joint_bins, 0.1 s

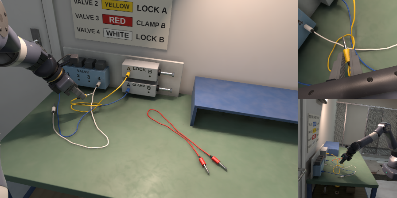R joints -24 52 65 -41 54 88, 665 143 93, 44 -38 -81, -66 -75 0, 12. Torso joints 516. Base. Camera 33 -210 555, 82 13 -56, 19 -98 6

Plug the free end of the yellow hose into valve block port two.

128 130 125 130 121 114 0 128 128 128 128
